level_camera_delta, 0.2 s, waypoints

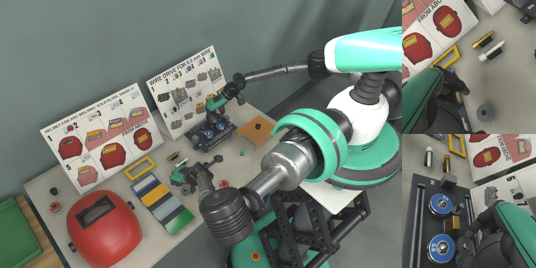R 59 949 968, -1 100 0, -98 -1 -22, 15, tips 15 25 124, 15 65 126, 7 45 63, -10 43 56, -22 42 51. L -63 969 630, -1 100 0, 68 0 -73, 41, tips 15 -8 124, 15 -85 125, 6 -44 74, -10 -40 66, -21 -39 60. Base. Camera 1032, 0 73 68, 100 0 0

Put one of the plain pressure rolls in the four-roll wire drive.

R501505500500500500485t501515497i502486496m500500500r500500500l501499501 L500500500500500500501t500500500i500500500m500501499r500500500l500500500 B500500500
